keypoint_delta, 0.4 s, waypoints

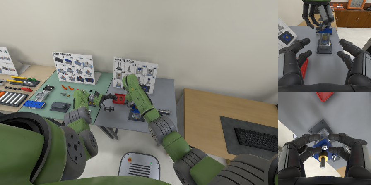R -49 692 397, 0 100 0, 69 0 72, 15, tips 18 -16 131, 18 15 130, -18 16 130, -18 -15 130. L -192 683 386, 96 26 -14, -14 0 -99, 72, tips 18 44 147, 18 -44 147, -18 -43 147, -18 44 146. Base. Camera 843, 0 81 59, 100 0 0

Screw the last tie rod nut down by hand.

R498501498505499497496500504t500500500i500500500m500500500r500500500 L500500500501500504500500495t500500500i500500500m500500500r500500501 B500500500
